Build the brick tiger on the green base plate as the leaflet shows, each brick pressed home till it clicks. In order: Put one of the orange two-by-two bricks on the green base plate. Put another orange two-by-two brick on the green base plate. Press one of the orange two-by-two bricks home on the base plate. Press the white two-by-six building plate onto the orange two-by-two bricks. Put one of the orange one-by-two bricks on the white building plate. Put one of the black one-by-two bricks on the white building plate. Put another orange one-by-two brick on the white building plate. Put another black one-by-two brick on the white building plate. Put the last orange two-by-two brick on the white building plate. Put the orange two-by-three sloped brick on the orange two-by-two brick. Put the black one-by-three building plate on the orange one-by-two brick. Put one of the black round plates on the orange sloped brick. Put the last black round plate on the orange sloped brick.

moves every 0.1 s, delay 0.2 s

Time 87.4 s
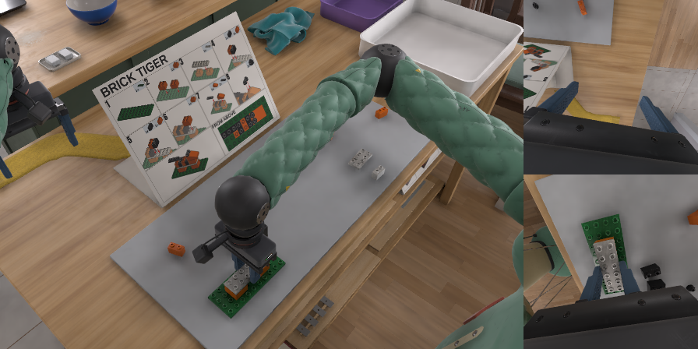C547 R490696365501600501425501566031e568647463 L400641392500600500424500435110e410638278

R503502499500503500500
R503501499500503500500
R502502499500501500500
R501502498500499500500
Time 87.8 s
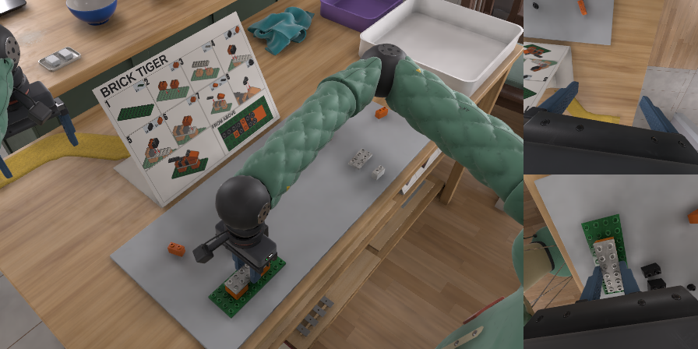C547 R491696365501600501427501568031e568647463 L400641392500600500424500435110e410638278

R501501498500497500500
R500501499
R500502499500500500500
R500502499500503500500
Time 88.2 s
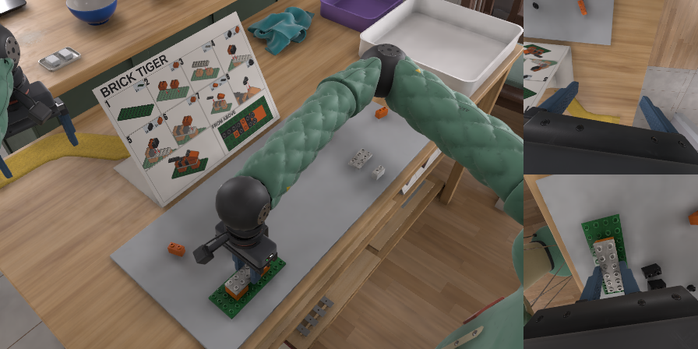C547 R490696365501600501425501566031e568647463 L400641392500600500424500435110e410638278

hold
R500501501
R501502501500500500500
R501502501500498500500
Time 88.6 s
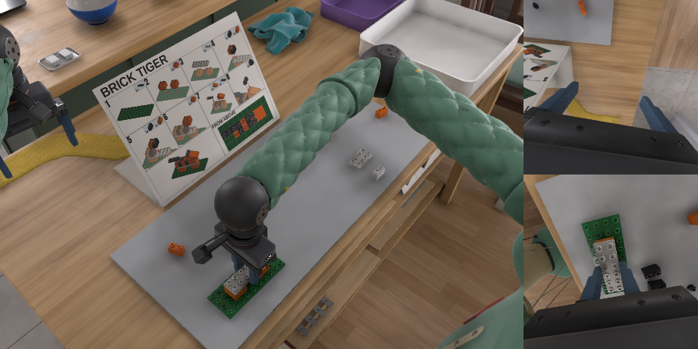C547 R490696365501600501427501568031e568647462 L400641392500600500424500435110e410638278

R502502501500497500500
R503501502
R503501501
R503502500
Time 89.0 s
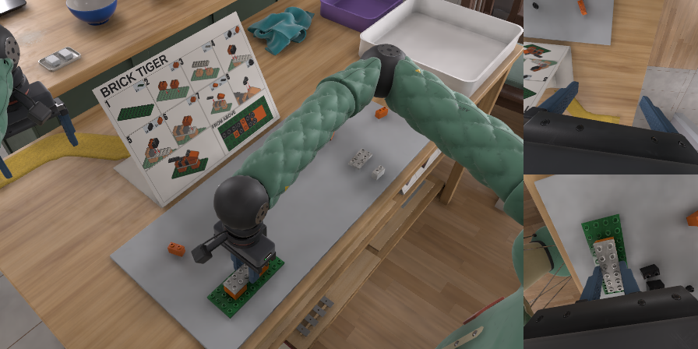C547 R490696365501600501425501566031e568647463 L400641392500600500424500435110e410638278

R504502499500502500500
R504502499500503500500
R503501499
R502501499500500500500
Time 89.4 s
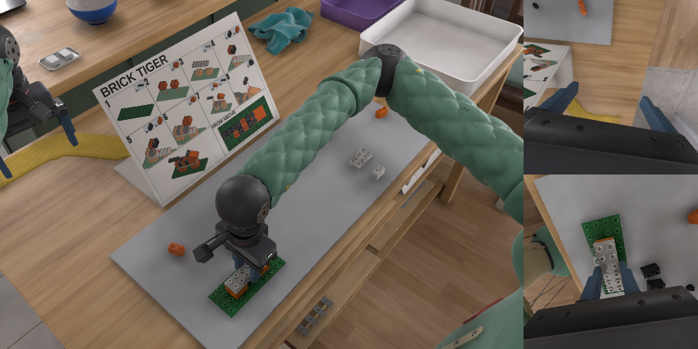C547 R491696365501600501427501568031e568647463 L400641392500600500424500435110e410638278

R502502498500497500500
R501502498
R500502498500500500500
hold
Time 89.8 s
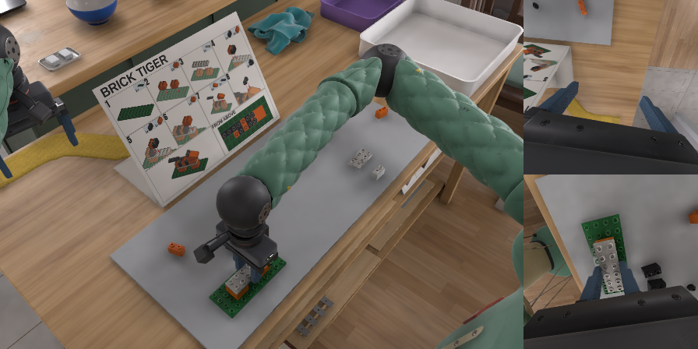C547 R491696365501600501425501567031e568647463 L400641392500600500424500435110e410638278

R500501499500502500500
R500501500500503500500
R500502501500501500500
R501502500500498500500
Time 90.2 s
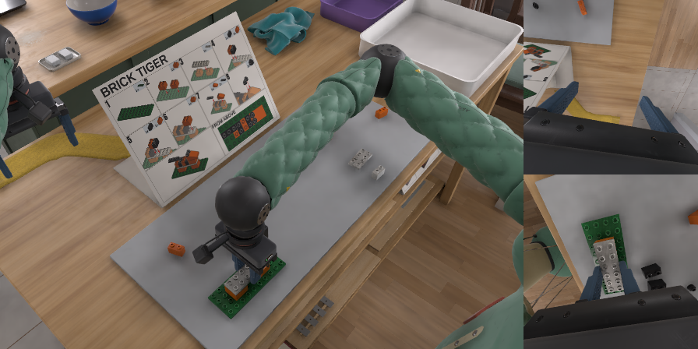C547 R490696365501600501427501568031e568647463 L400641392500600500424500435110e410638278

R502502500500497500500
R502501501
R502502501500500500500
R502502500
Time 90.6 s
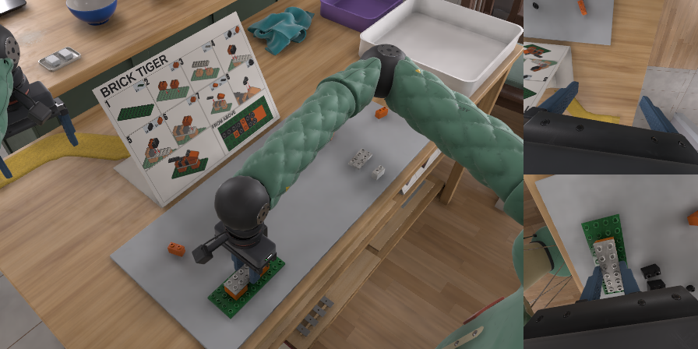C547 R490696365501600501425501567031e568647463 L400641392500600500424500435110e410638278

R502501499500502500500
R502502500500503500500
R502502500
hold
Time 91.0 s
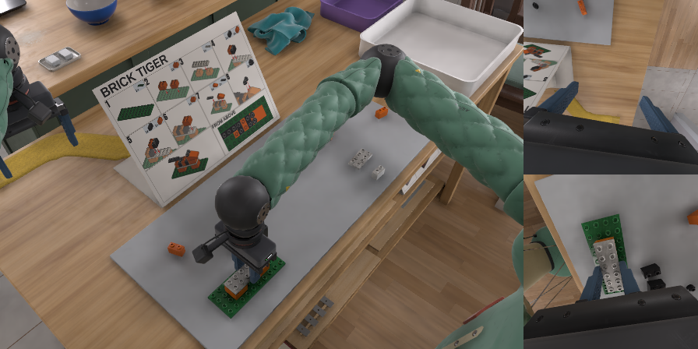C547 R490696365501600501427501568031e568647463 L400641392500600500424500435110e410638278

R502501500500500500500
R502501499500499500500
R502502499500497500500
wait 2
R502501499500500500500
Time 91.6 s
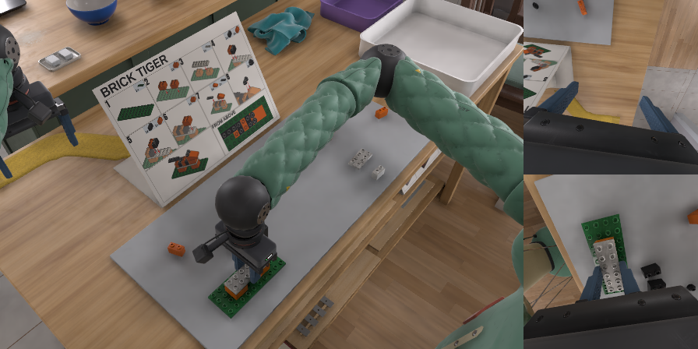C547 R490696365501600501426500567031e568647463 L400641392500600500424500435110e410638278

R501502499
R501502499500501500500
R500501499500503500500
hold
R501502500500499500500
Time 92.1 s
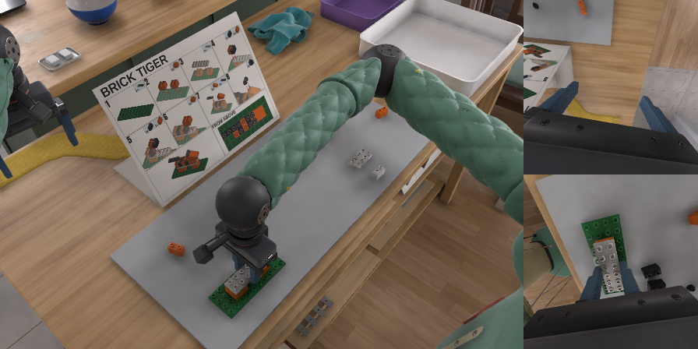C547 R490696365501600501427500568031e568647463 L400641392500600500424500435110e410638278

R501502501500497500500
R501502501500497500500
hold
R502501500
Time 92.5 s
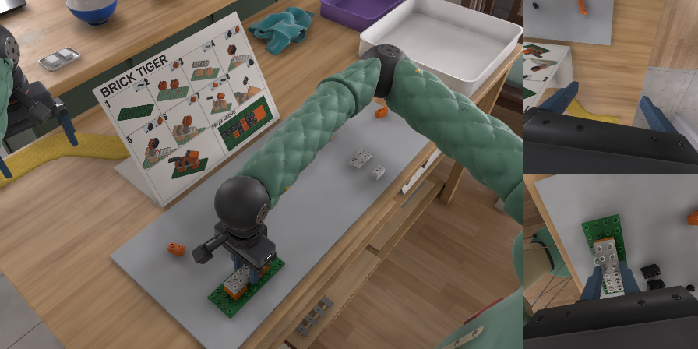C547 R490696365501600501426500567031e568647463 L400641392500600500424500435110e410638278

R503501501
R503502500
R503502500500502500500
hold
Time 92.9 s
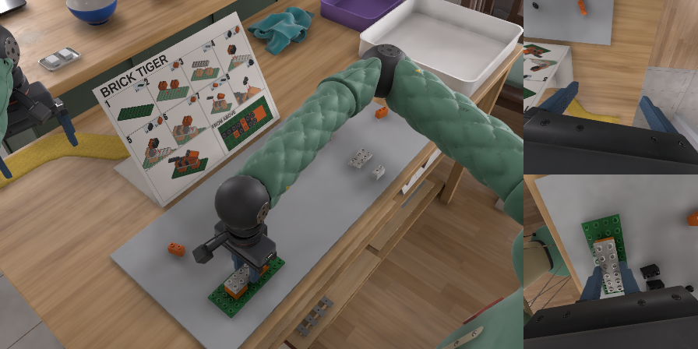C547 R490696365501600501425500566031e568647463 L400641392500600500424500435110e410638278

R503502500500502500500
hold
hold
R502502500500500500500
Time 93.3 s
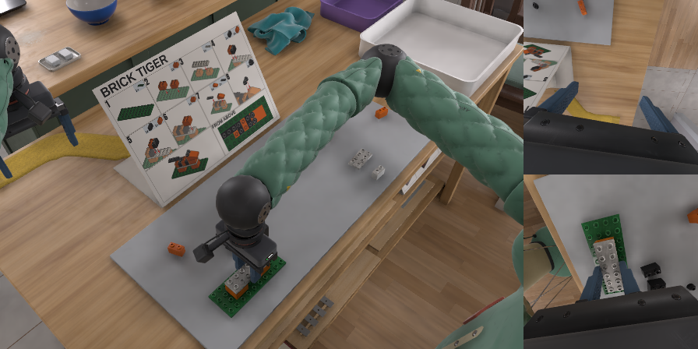C547 R491696365501600501427500568031e568647463 L400641392500600500424500435110e410638278

R502505500
R502507500500499500500
R502510500
R501513500
R501512500
R502513500
R502514500
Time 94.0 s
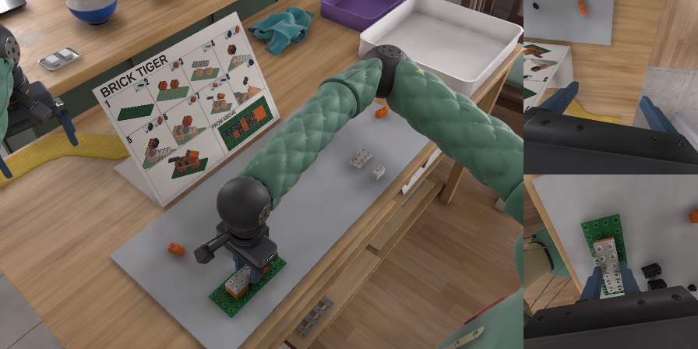C547 R491697365501600501426500568031e568648463 L400641392500600500424500435110e410638278

R502515500
hold
R502515500
R502515500500500499500
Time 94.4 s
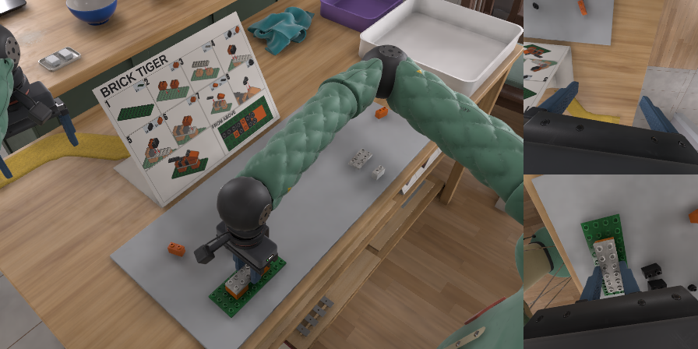C547 R491697365501600501426500568031e568648463 L400641392500600500424500435110e410638278

hold
R502515500
hold
R502515500
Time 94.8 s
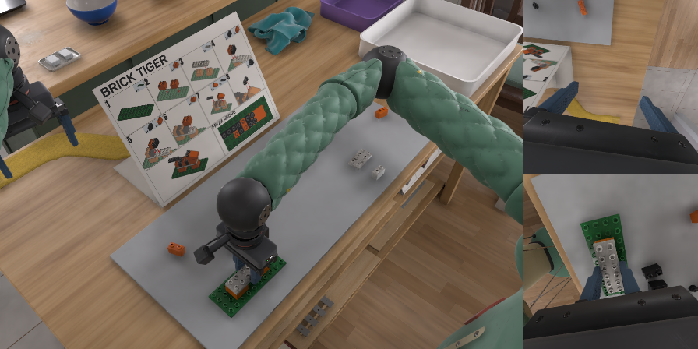C547 R491697365501600501426500568031e568648463 L400641392500600500424500435110e410638278

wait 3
R501510500
R502507500
R502503499
R502499499
R502497499
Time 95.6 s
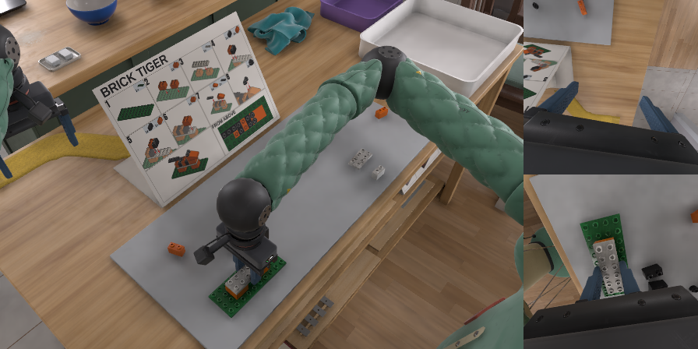C547 R491697365501600501426500568031e568648463 L400642392500600500424500435110e410638278

R502496499
R502496500
hold
hold
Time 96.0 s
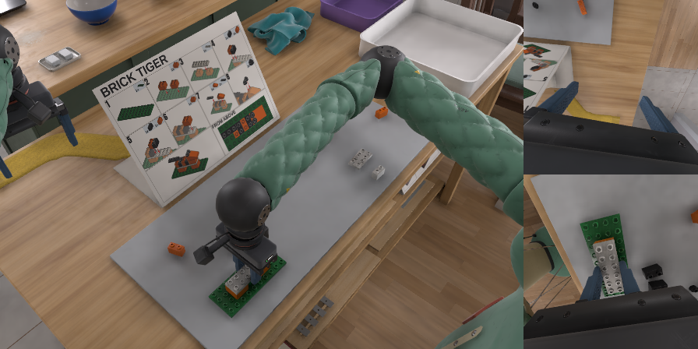C547 R491697365502600501426501568031e568648463 L400641392500600500424500435110e410638278

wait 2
R501501499
R501502499
R501501500
hold
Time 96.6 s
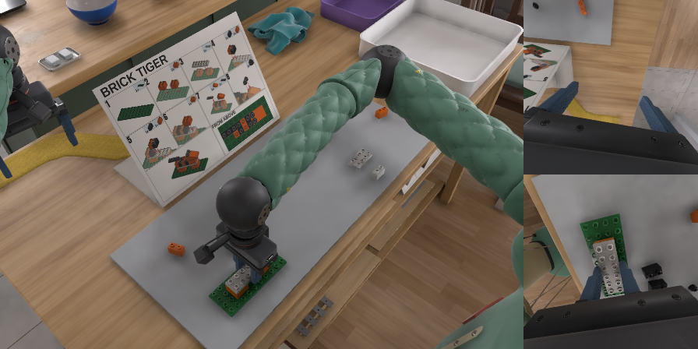C547 R491697365502600501426501568031e568648463 L400641392500600500424500435110e410638278

hold
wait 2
R501500500500500500514
R501500500500500500513
hold
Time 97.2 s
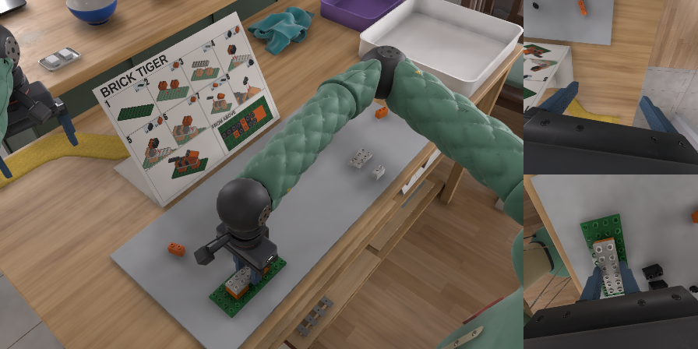C547 R491697365501600501426501567031e568648463 L400641392500600500424500435110e410638278

hold
hold
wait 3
R501491500
R500483501500499500500
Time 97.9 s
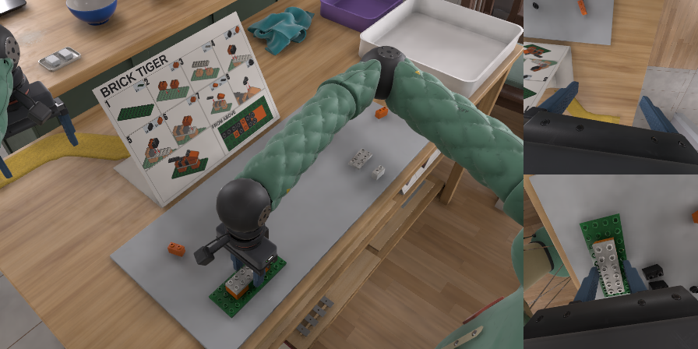C547 R491698365501600501426501568044e568648463 L400641392500600500424500435110e410638278

R491480505500497500500
R480482510500494500503
R470489514500491500500
R464495517500490500504
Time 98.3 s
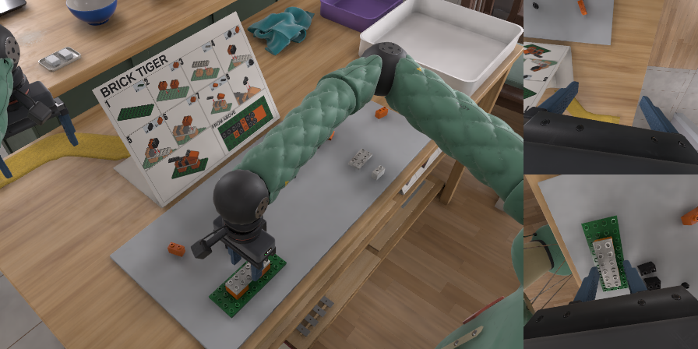C547 R487691367502600501424501565044e567645462 L400641392500600500424500435110e410638278

R462498518500489500500
R461498519500489501500
R461498518501489501500
R463500518501489501500
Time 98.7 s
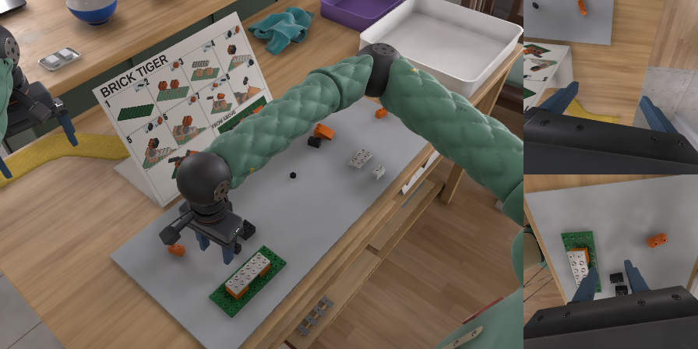C547 R471690374502600500415502552048e562645459 L399642392500600500424500435110e410638278

R469505515500491501503
R477511513500493501500
R488514508
R496513503
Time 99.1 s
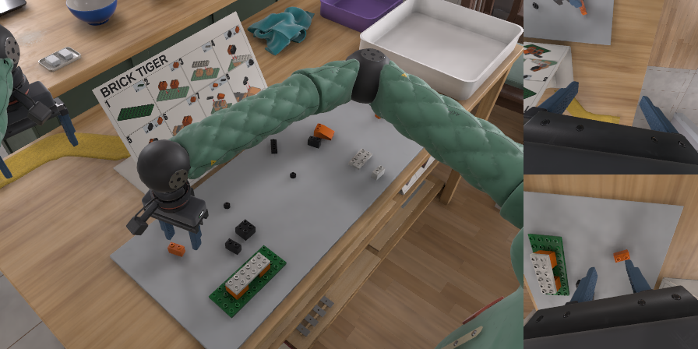C547 R455691382502600501408501539051e557646455 L400641392500600500424500435110e410638278

R501507499
hold
hold
R501498500
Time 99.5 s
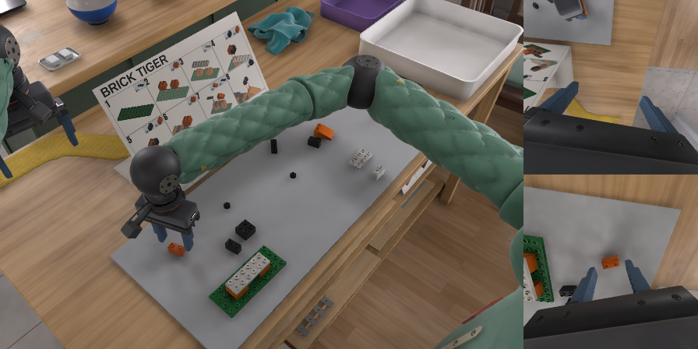C547 R453696383501600501407501537051e556649455 L400641392500600500424500435110e410638278

hold
hold
R501500499500499500497
R500502499
R499505499500499500500
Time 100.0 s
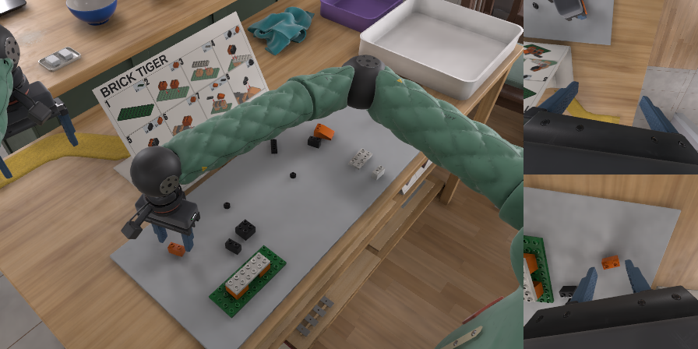C547 R453696383501600501407501537051e556649455 L400641392500600500424500435110e410638278

R500506499500499500500
R501507499
R501507500
R501505500
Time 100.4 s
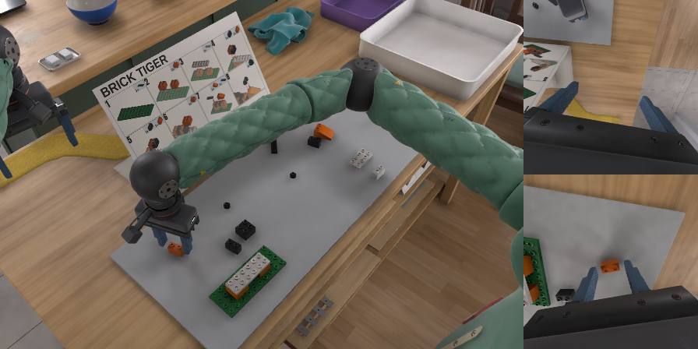C547 R452700383501600501407501535048e555650454 L400641392500600500424500435110e410638278

R501502499
R502500499
hold
hold
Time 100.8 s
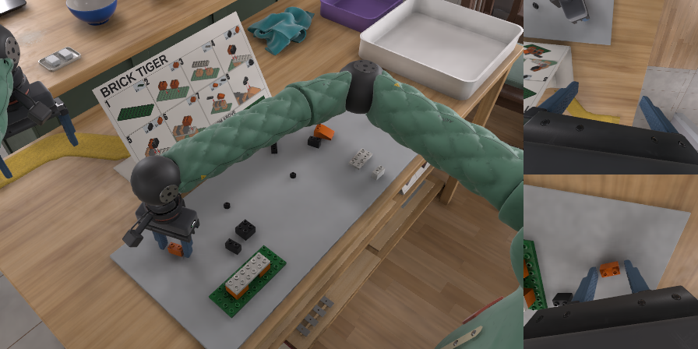C547 R452701382501600501407501536048e555651454 L400641392500600500424500435110e410638278

R501499500
R501499500500500500470
hold
hold
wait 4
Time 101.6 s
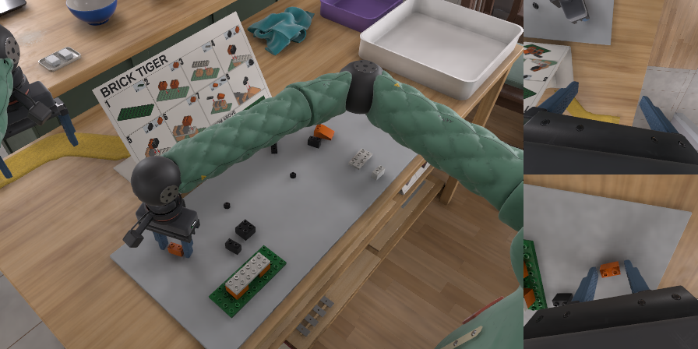C547 R452702382501600501407501536030e555651454 L400641392500600500424500435110e410638278

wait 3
R501491499
R502483499
R502473499
R504465497500501500500
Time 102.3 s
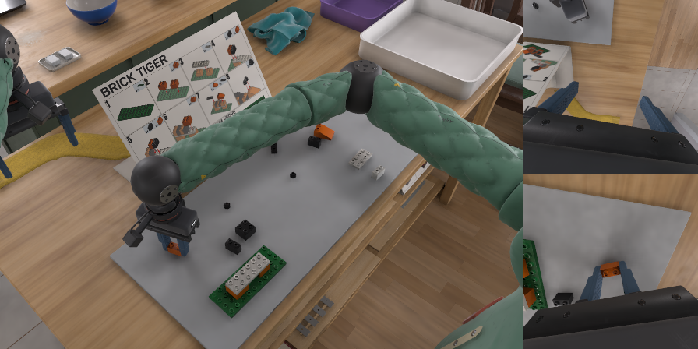C547 R452699382501600501407501536030e555650454 L400641392500600500424500435110e410638278

R514470490500504500500
R526481482500508500500
R532487478500510500500
R533490476500511500500
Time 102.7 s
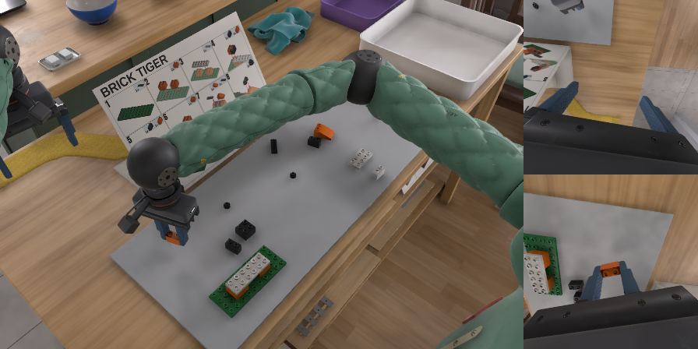C547 R456688379501600501408501540030e557644455 L400641392500600500424500435110e410638278

R534493476500512500500
R534496475499512500500
R534497474499511499500
R532499474500511499500
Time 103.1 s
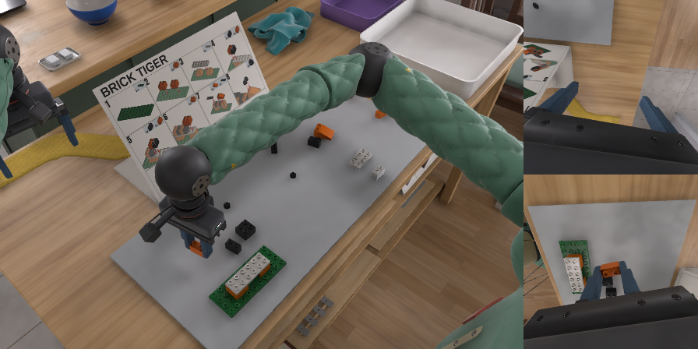C547 R469684370501600502415500553030e559641457 L400641392500600500424500435110e410638278

R525507478500509500500
R518515485500506500500
R510516492
R504512498
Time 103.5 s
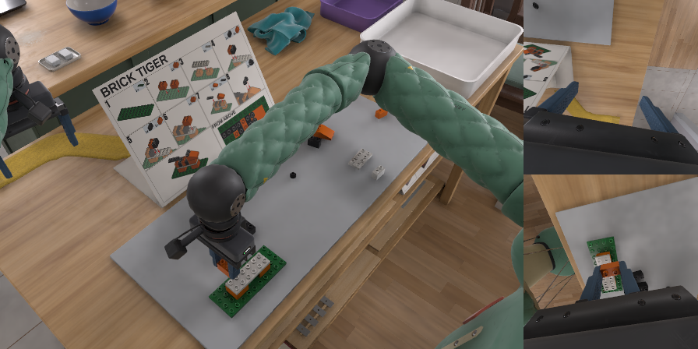C547 R483686359501600501426500567030e560642457 L400641392500600500424500435110e410638278

R501506500
hold
hold
R501499499
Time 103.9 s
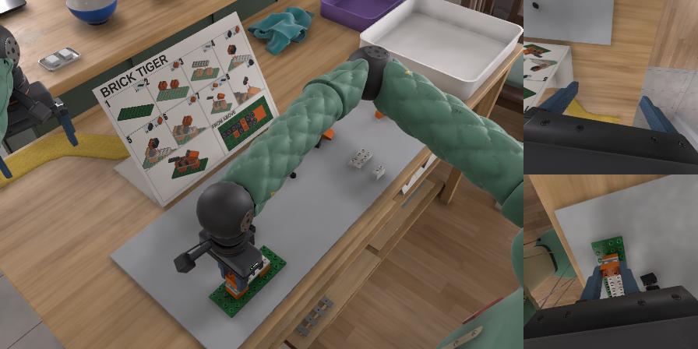C547 R484691358502600501426501568030e560644457 L400641392500600500424500435110e410638278

R500501498
hold
hold
hold
hold
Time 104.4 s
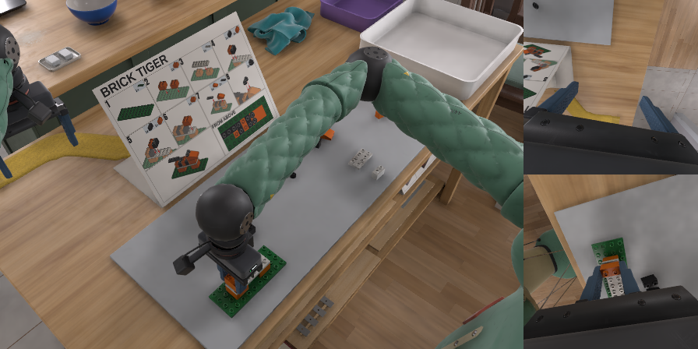C547 R484692358502600501426501568030e559645457 L400641392500600500424500435110e410638278

hold
R501501500
R501504500
R501506500
R501506500
R501505500
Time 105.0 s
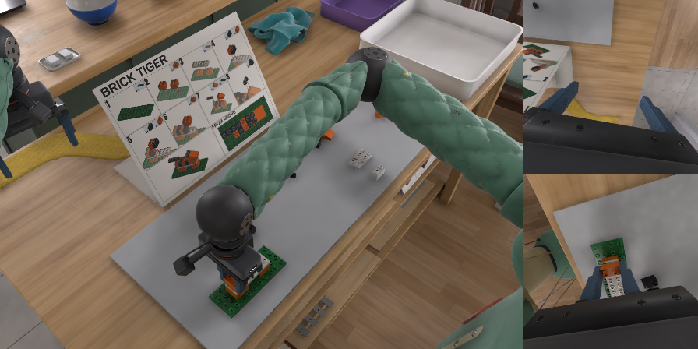C547 R484693358502600501426501568030e559646457 L400641392500600500424500435110e410638278

R501506500
hold
R501507500
hold
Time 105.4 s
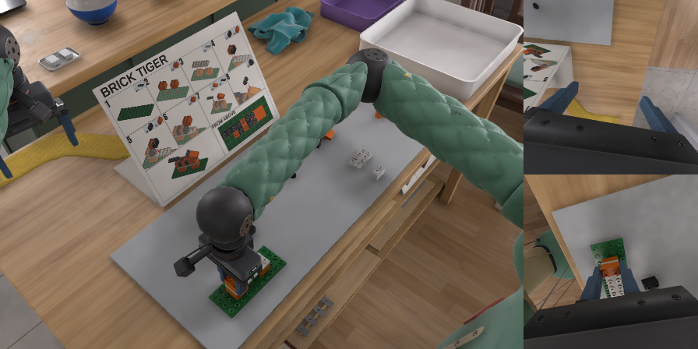C547 R484694358502600501426501568030e559646457 L400641392500600500424500435110e410638278

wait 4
R501505501
R501503501
R502500500
R502498500
R502497500
R502496499
hold
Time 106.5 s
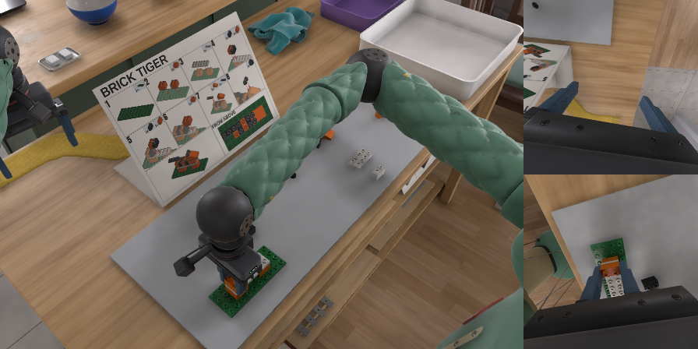C547 R484694358502600501426501568030e559646457 L399642392500600500424500435110e410638278

hold
R501498500
hold
hold
hold
